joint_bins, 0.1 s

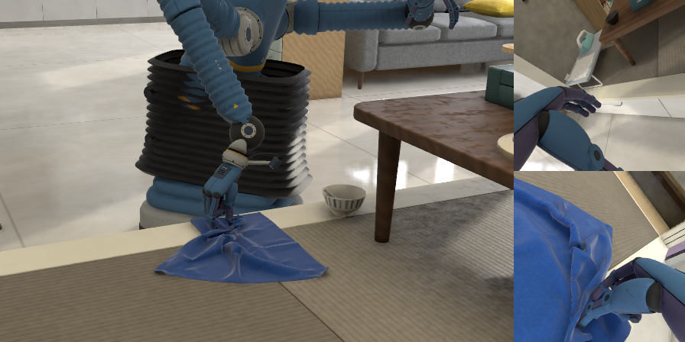R joints 37 121 -60 110 72 -51 134, 360 -897 17, 2 5 -100, -41 -91 -6, 15, tips 16 19 145, 15 64 142, 6 34 79, -9 31 70. L joints 121 21 -58 114 62 -116 76, 703 -27 426, 0 0 -100, -100 0 0, 116, tips 15 27 139, 23 -111 142, 6 -111 142, -10 -112 137. Torso joints 9. Camera 992 -2520 749, -31 90 -32, 94 33 2

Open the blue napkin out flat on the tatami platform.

129 130 128 129 130 128 126 35 128 128 128 128 128 128 128 128 128 128 128 128 128 128 128 128 128 128 128 255 128 128 128 128 128 128 128 128 128 128 128 128 128
